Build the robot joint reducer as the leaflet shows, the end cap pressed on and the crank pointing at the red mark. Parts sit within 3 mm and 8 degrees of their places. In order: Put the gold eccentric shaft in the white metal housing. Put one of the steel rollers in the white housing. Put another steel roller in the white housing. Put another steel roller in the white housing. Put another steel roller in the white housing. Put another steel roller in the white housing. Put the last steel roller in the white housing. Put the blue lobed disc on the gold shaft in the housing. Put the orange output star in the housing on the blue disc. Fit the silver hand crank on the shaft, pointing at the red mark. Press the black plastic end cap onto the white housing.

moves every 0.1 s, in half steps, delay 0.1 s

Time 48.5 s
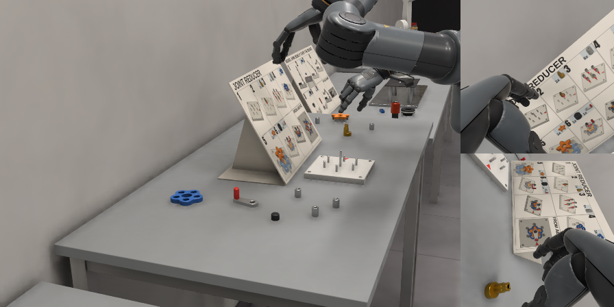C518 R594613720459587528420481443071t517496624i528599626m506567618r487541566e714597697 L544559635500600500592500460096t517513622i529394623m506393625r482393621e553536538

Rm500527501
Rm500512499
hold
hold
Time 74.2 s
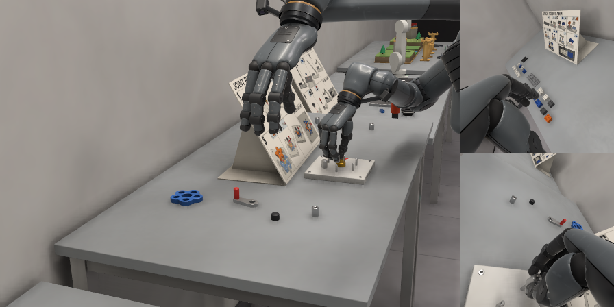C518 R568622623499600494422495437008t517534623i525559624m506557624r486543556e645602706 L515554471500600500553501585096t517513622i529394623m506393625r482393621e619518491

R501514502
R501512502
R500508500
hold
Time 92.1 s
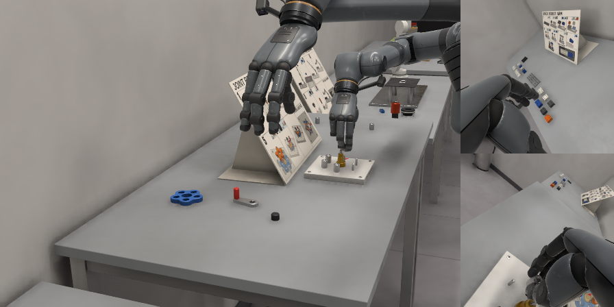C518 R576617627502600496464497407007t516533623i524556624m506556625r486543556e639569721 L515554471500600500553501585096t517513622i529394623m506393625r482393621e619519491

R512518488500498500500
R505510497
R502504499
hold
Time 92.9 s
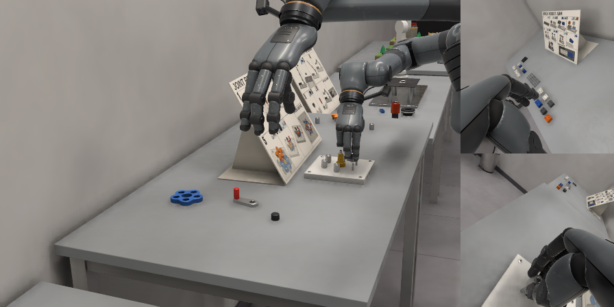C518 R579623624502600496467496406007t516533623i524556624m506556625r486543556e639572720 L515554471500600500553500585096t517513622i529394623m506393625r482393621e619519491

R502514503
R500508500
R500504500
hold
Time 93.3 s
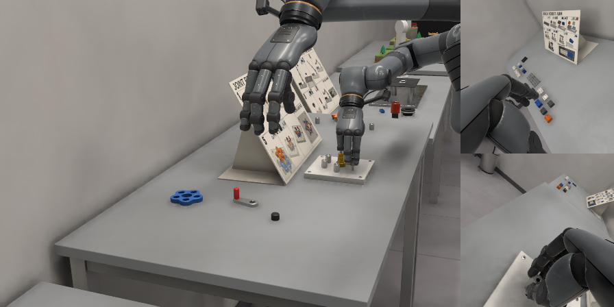C518 R579625625502600495467496406007t516533623i524556624m506556624r486543556e641573720 L515554472500600500553501585096t517513622i529394623m506393625r482393621e619519491

hold
R500508500
R500514500e497498499
R502516499e497498499
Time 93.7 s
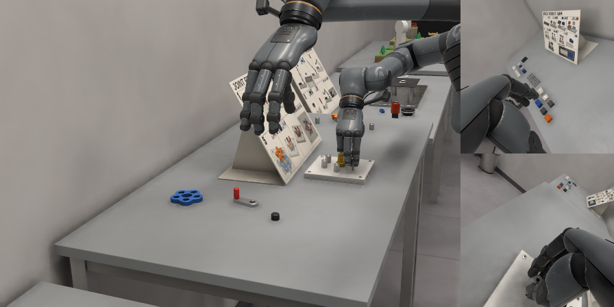C518 R579627625502600495467496406007t516533623i524556624m506556624r486543556e641574720 L515554471500600500553501585096t517513622i529394623m506393625r482393621e619519491

R500512500t501509498i500495499m500495498e502506499
R500508500t500503499i500498499m500498499e502508499
R502504499t500499500i500501500m500501500
Rt500499500m500501500
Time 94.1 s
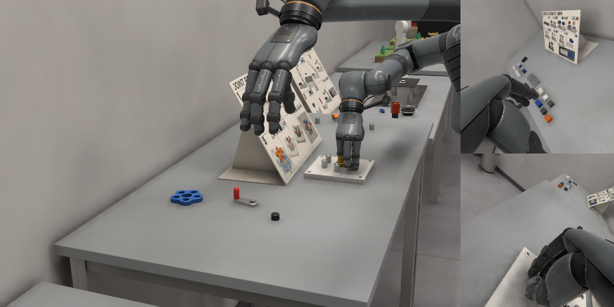C518 R579629625502600495467496406008t516532623i524557625m506557625r486543556e641574720 L515554471500600500553501585096t517513622i529394623m506393625r482393621e619519491

Rt500499500i500502500m500502500
Rt500498500i500503500m500502500
Rt500495500i501507500m500508500r500499502
Rt501493500i501508500m500510500r500499505
Rt501496500i501507500m500507500r500499505
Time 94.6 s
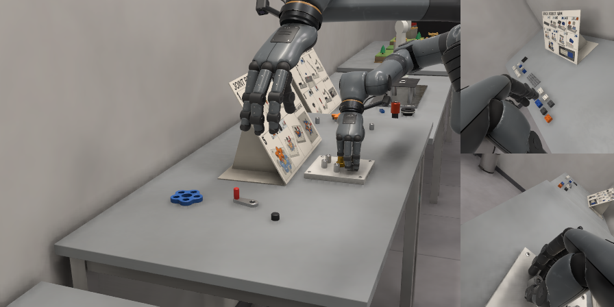C518 R579629625502600495467496406015t516529623i525561625m506561625r486542557e641574720 L515554471500600500553501585096t517513622i529394623m506393625r482393621e619519491

Rt501500500r500499506
Rr500499505
R500488500t500501500r500499504
R498474504t500498500i500503500m500502500
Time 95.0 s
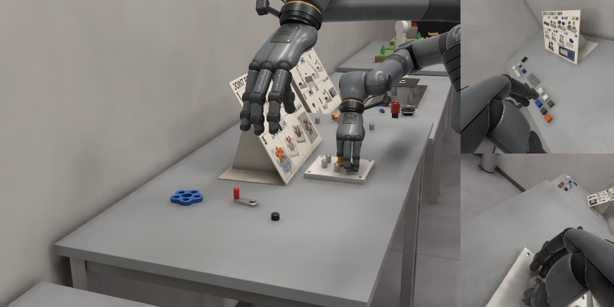C518 R579629625502600495467496406025t517526623i525567625m506568625r487541564e641574720 L515554471500600500553501585096t517513622i529394623m506393625r482393621e619519491

R489462513500504500500t500496500i500504500m500504500r500500501
R480452528500510500500r500500501
R472446547500516500500
R469446565502522499500
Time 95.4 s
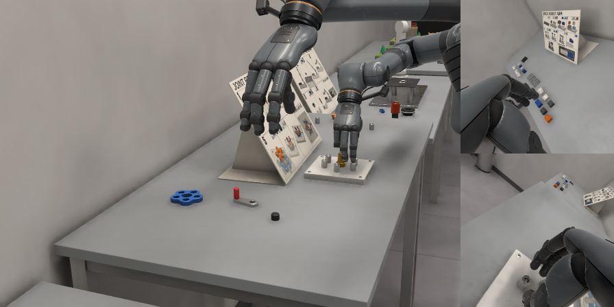C518 R577621628501600495463496407032t517523623i526571625m506571625r487540566e641570721 L515554471500600500553500585096t517513622i529394623m506393625r482393621e619519491

R472450582502528499500
R479456594500530500500
R487466600500532500500
R494476604502534499500e566452514
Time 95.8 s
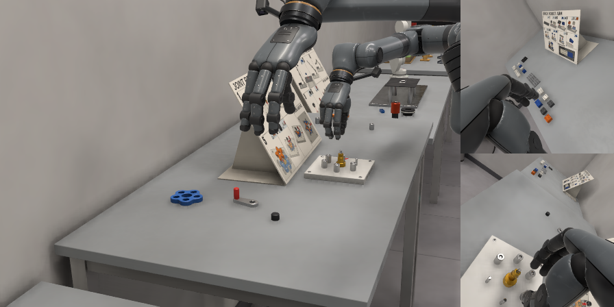C518 R571611644501600495446496416033t517522623i526571625m506572625r487540567e651561726 L515554471500600500553500585096t517513622i529394623m506393625r482393621e619519491

R501486604502536499500
R506492605502536499500
R512500607502536499500
R516506606502536499500
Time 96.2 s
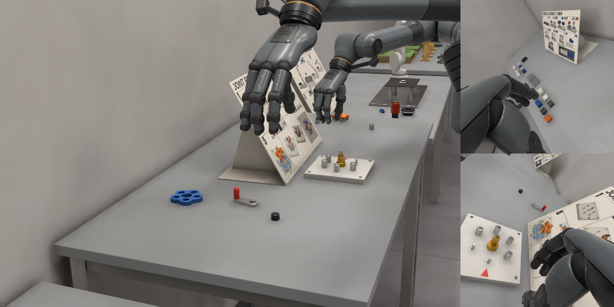C518 R570607667500600495425497433033t517522623i526571625m506572625r487540567e666552728 L515554471500600500553500585096t517513622i529394623m506393625r482393621e619519491

R520512604502534499500
R522516605502534499500
R522518605503536501500
R523518602503534501500
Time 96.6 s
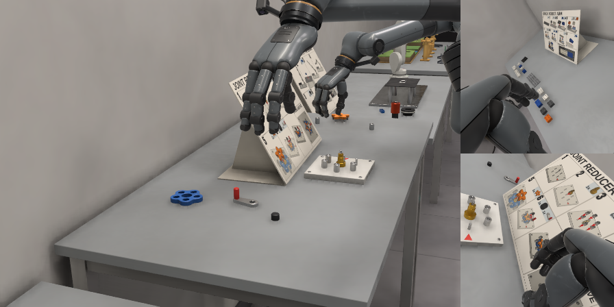C518 R574609691500600496410498456033t517522623i526571625m506572625r487540567e680543726 L515554471500600500553500585096t517513622i529394623m506393625r482393621e619519491

R524520604502534499500
R524522604502534499500
R523522602502534499500
R521522603502534499500
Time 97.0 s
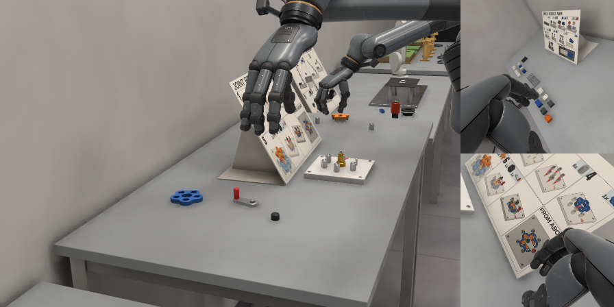C518 R579614713499600497402498480033t517522623i526571625m506572625r487540567e688537723 L515554471500600500553500585096t517513622i529394623m506393625r482393621e619519491

R517520604502534499500
R513518604502534499500
R504516605503534501500
R494512601503534501500
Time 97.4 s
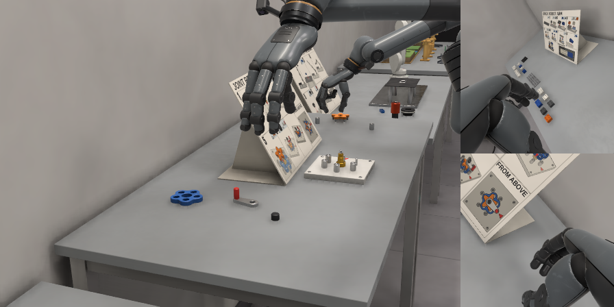C518 R583618736499600498400499506033t517522623i526571625m506572625r487540567e690537723 L515554471500600500553500585096t517513622i529394623m506393625r482393621e619519491

R483510589502530499500
R475508575502524499500e467532515
R473514553501518502500
R474518534503512501500
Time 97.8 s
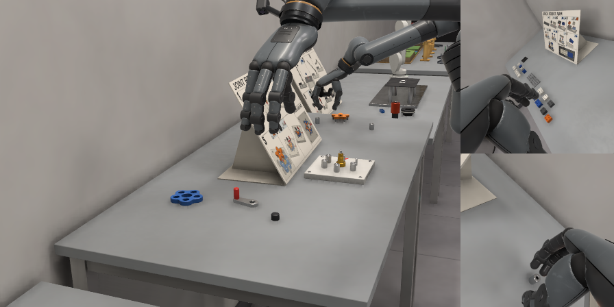C518 R580621756499600498404500528033t517522623i526571625m506572625r487540567e685543725 L515554472500600500553501585096t517513622i529394623m506393625r482393621e619519491

R484522516502506499500
R491518505
hold
hold
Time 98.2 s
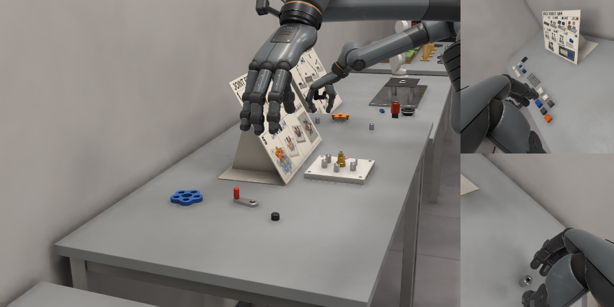C518 R576625761500600499406500533033t517522623i526571625m506572625r487540567e681548727 L515554472500600500553501585096t517513622i529394623m506393625r482393621e619519491

hold
R500500500
R498502501
R494510501
R489520504t500503500i500498500m500497500
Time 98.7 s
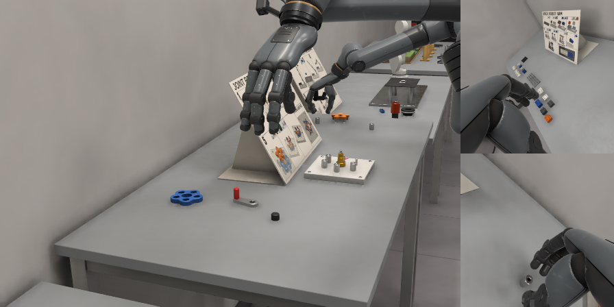C518 R576626761499600499406500533033t517522623i526572625m506572625r487540567e680549727 L515554471500600500553501585096t517513622i529394623m506393625r482393621e619519491

R489526504t500506500i500495500m500495500
R490528503m500495500
R494526501t500504500i500495500m500494500
R498520501t500503500i500495500m500494500
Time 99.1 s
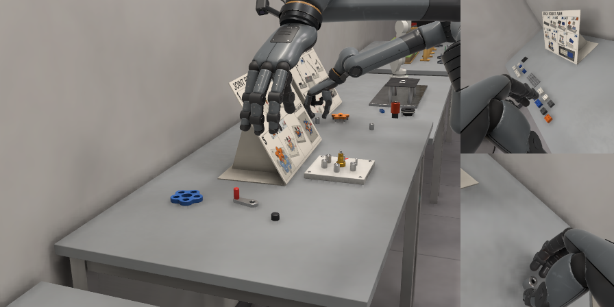C518 R573631761499600499406500533024t517527623i525568625m506567625r487540567e678553728 L515554472500600500553501585096t517513622i529394623m506393625r482393621e619519491

R502510499t500503500i500495500m500494500
Rt500504500i500495500m500494500
Rt500504500i500495500m500494500
R500500500t500504500i500495500m500494500
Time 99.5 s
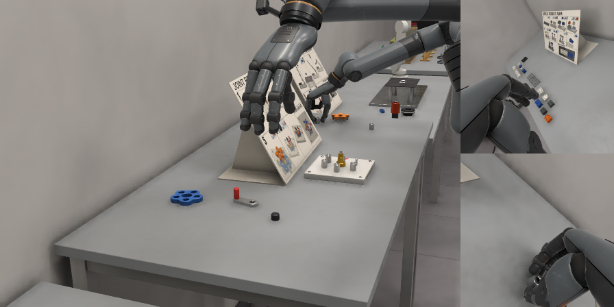C518 R573633761499600499406500533014t517530624i525562625m506560625r487540567e677554728 L515554472500600500553501585096t517513622i529394623m506393625r482393621e619519491

Rt500502500i500495500m500499499
Rt500501500i500499500m500498499
Rt500506498i500498499m500496498r500500499
Rt501511497i500496498m500494498r500500497
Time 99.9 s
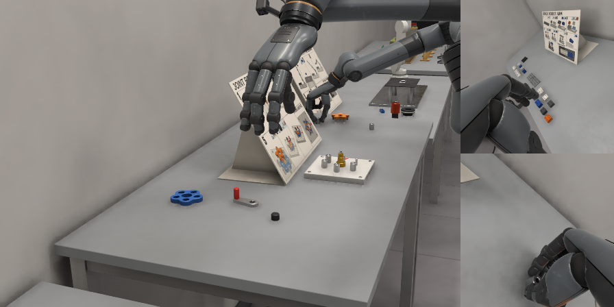C518 R573633761499600499406499533010t517531624i524558625m506557625r487540567e677554728 L515554471500600500553501585096t517513622i529394623m506393625r482393621e619519491

R500498500t501510497
R500486500i500495498r500500497
R502472496r500500497
R509460483r500500497
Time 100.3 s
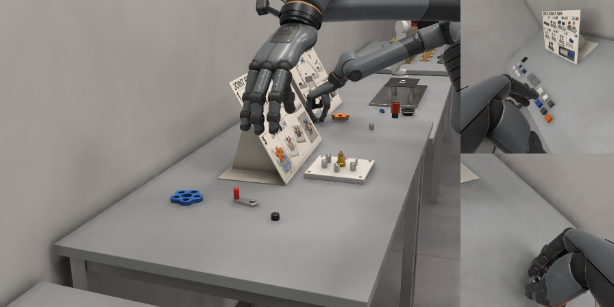C518 R573632761499600499406500533008t517533623i524558624m506556625r487540564e677554728 L515554472500600499553501585096t517513622i529394623m506393625r482393621e619519491

R516456465r500500497
R525464439500502500500 L502500499
R529478416t501510497m500494498r500501497
R528494402498502501500t501512496i500494498m500494497
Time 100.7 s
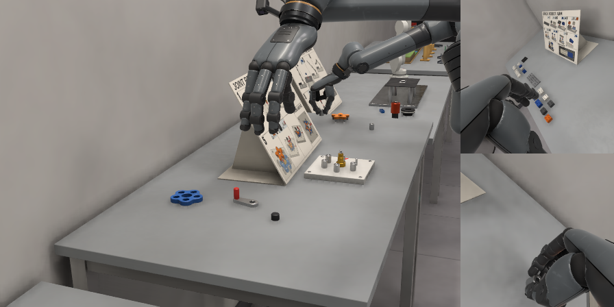C518 R577624754499600500406499534007t517533623i524558624m506556625r487540560e683546726 L515554472500600499553501585096t517513622i529394623m506393625r482393621e619519491

R526506394498504501500t501513496m500493497r500501498
R519514391498506501500r500501498
R510516392500506500500
R502516390500506500500r500501499
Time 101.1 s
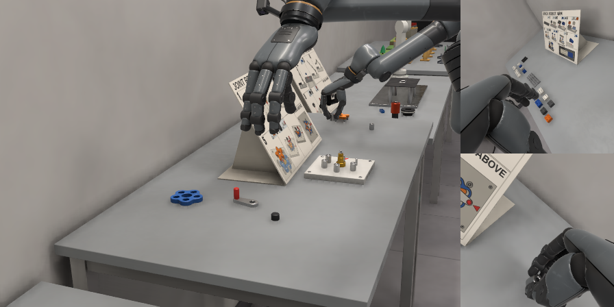C518 R582624731498600499407499537007t517534623i524558624m506556625r487542557e689541724 L515554471500600500553501585096t517513622i529394623m506393625r482393621e619519491

R496516391498506501500
R489514390498508501500
R480510391498510501500e458572515
R469506393498510501500e440586512
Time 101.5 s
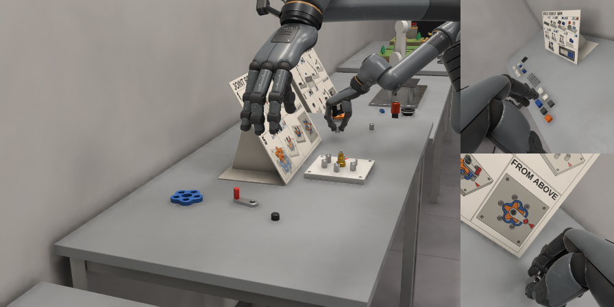C518 R582628707498600499409498542007t517534623i524558624m506556625r486543556e687549726 L515554471500600500553501585096t517513622i529394623m506393625r482393621e619519491

R464500396500510500500e424594505
R458496397500512500500e409596495
R452490398501512502500e395590483
R450484399499512503500e388578471
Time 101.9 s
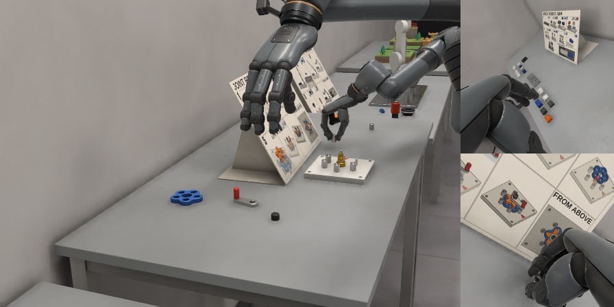C518 R575628684497600499413498549007t517534623i524558624m506556625r486543556e671569727 L515554472500600499553501585096t517513622i529394623m506393625r482393621e619519491

R454478402498514501500e383564460
R464474400500514500500e385550451
R482472399501514502500e399540446
R515482415501510502500e434532455
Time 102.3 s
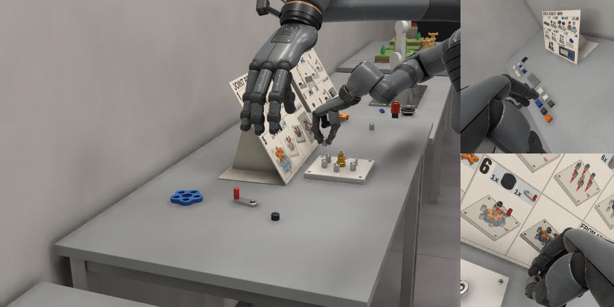C518 R565623662496600499418497558007t517534623i524558624m506556625r486543556e646583719 L515554472500600499553501585096t517513622i529394623m506393625r482393621e620519491

R540492430499506503500e464528466
R548500451e485520479
R542506466t500509498i500495499m500495498
R532510479
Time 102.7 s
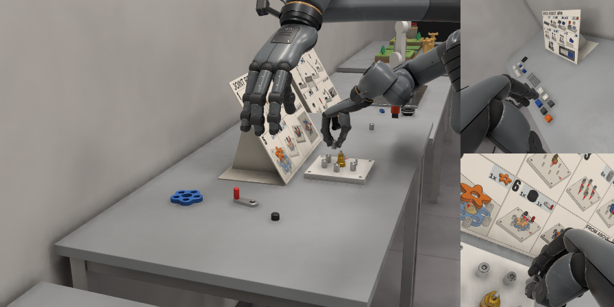C518 R571621647494600500422496562007t517534623i524558624m506556625r486543556e636589711 L515554471500600500553500585096t517513622i529394623m506393625r482393621e619519491

R521508488
R509504495
hold
R501500502
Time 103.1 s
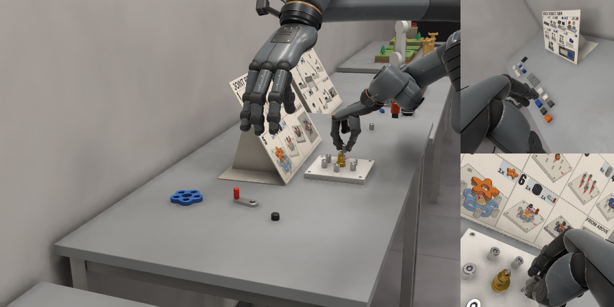C518 R576622644494600500422496562007t517533624i524558625m506556625r486543556e637591710 L515554471500600500553500585096t517513622i529394623m506393625r482393621e619519491

hold
hold
hold
R500506500
R498514501501500497500
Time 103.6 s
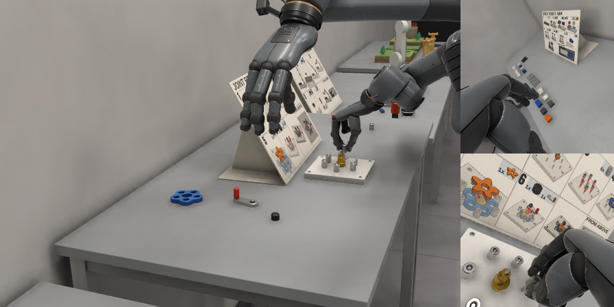C518 R576622644495600499422496562007t517533624i524558625m506556625r486543556e637591710 L515554471500600500553501585096t517513622i529394623m506393625r482393621e619519491

R499516503
R500512500
R500508500
hold
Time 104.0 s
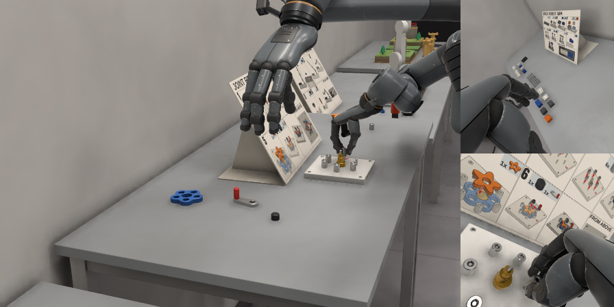C518 R576625644496600500422497562007t517533624i524558625m506556625r486543556e637592710 L515554471500600500553501585096t517513622i529394623m506393625r482393621e619519491

hold
hold
R500506500
R500514500
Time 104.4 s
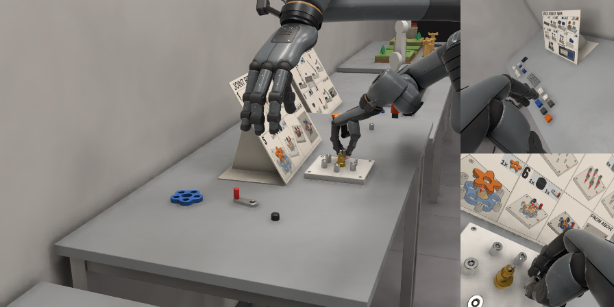C518 R576625644496600500422497562007t517533624i524558625m506556625r486543556e637592710 L515554471500600500553501585096t517513622i529394623m506393625r482393621e619519491

R500516500
R500514500t501507498i500497499m500496498
R500510500t500502499i500499499m500499499
Rt500499500i500501500m500501500
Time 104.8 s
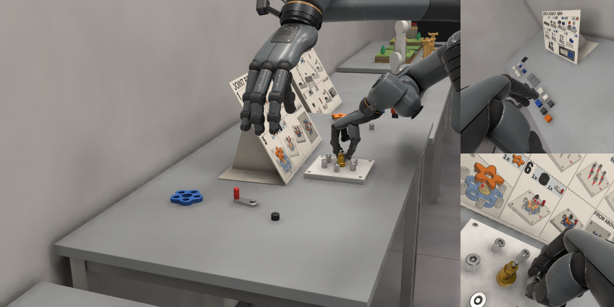C518 R576628644496600500422497562007t517533624i524558625m506556625r486543556e638593709 L515554471500600500553501585096t517513622i529394623m506393625r482393621e619519491

Rt500499500i500501500m500501500
Rt500498500i500502500m500502500
Rt500498500i500503500m500503500
Rt500495500i501506500m500508500r500499502
Rt500494500i501508500m500510500r500499505
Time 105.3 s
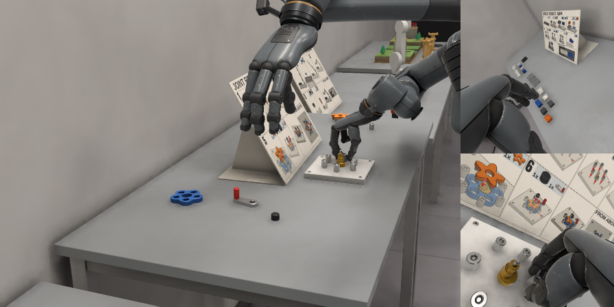C518 R576629644496600500422497562014t517530624i525561625m506559625r486543556e638593709 L515554471500600500553501585096t517513622i529394623m506393625r482393621e619519491

Rt500497500r500499505
Ri500503500m500503500r500499506
R500498500r500499505
R500488500r500499504
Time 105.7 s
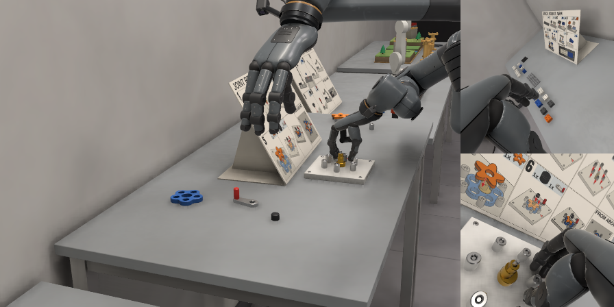C518 R576629644496600500422497562026t517526624i525568625m506568625r487541563e638593709 L515554471500600500553501585096t517513622i529394623m506393625r482393621e619519491

R497474502t500498500i500502500m500502500r500500503
R479464508500494500500t500496500i500504500m500504500
R456460516500488500500r500500501e488468514
R441452530499480498500e491452524
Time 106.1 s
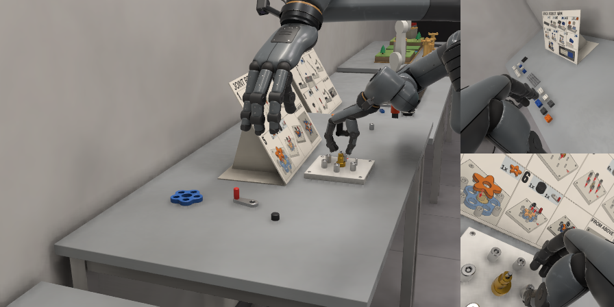C518 R573623645496600500420497560030t517523624i526570625m506570625r487540567e637592710 L515554471500600500553501585096t517513622i529394623m506393625r482393621e619519491

R434444541499474498500
R438440557500468500500
R448440570500464500500
R468446584500462500500
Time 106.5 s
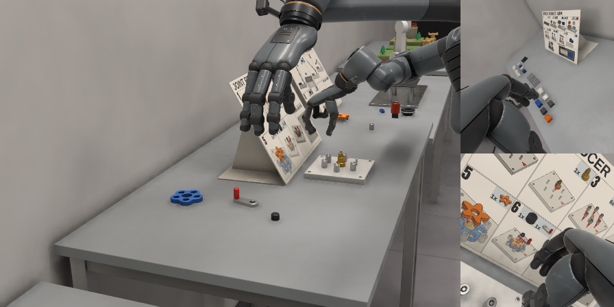C518 R559611655497600499409498541033t517522624i526572625m506572625r487540567e638581716 L515554471500600500553500585096t517513622i529394623m506393625r482393621e619519491

R489456592500462500500
R512468600500462500500e602436542
R532478602500464500500e615426534
R547488600500468500500
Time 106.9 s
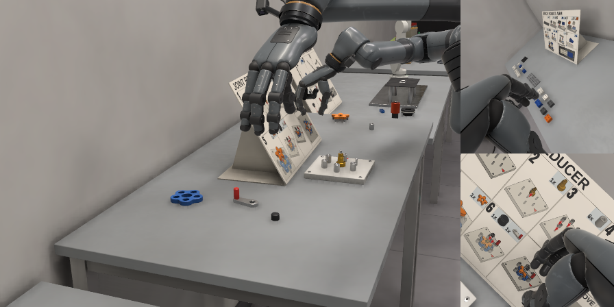C518 R558603675498600498401498514033t517522624i526572625m506572625r487540567e654568726 L515554471500600500553500585096t517513622i529394623m506393625r482393621e619519491

R559496595500470500500
R566504589501474497500
R570508584501476497500
R573512580501478497500
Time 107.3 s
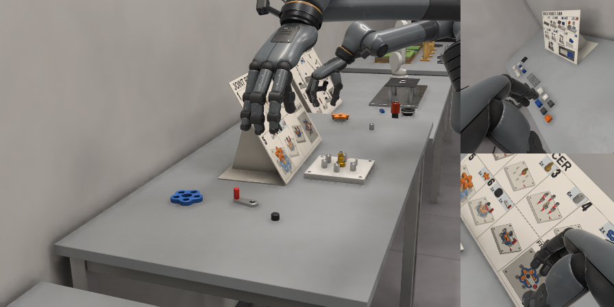C518 R571603696499600498400499493033t517522624i526572625m506572625r487540567e680550727 L515554472500600500553500585096t517513622i529394623m506393625r482393621e619519491

R576516578501480497500
R580518576501482497500
R580522573499484498500
R584524571499484498500
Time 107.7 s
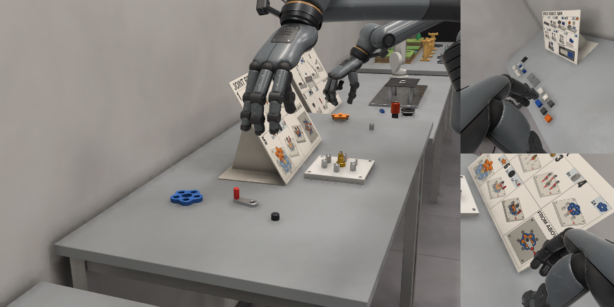C518 R588606713500600499402500478033t517522624i526572625m506572625r487540567e693528718 L515554471500600500553500585096t517513622i529394623m506393625r482393621e619519491

R583524567501486497500
R582528565501486497500
R580532562499486498500
R574536554499488498500
